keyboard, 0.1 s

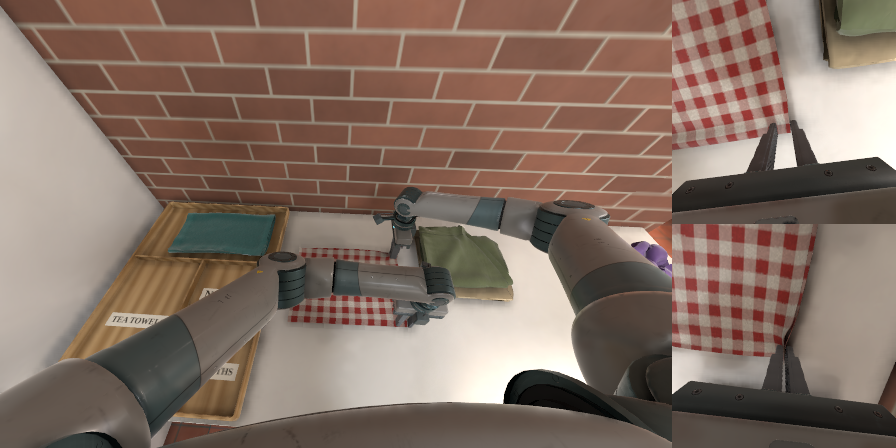R 210 763 480, -1 100 -6, 6 6 100, 6. L 208 764 236, -5 100 1, 100 5 -8, 25. Base. Head -7 51. Camera 1577, 0 77 63, 100 0 0

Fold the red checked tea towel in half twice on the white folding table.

L> x1
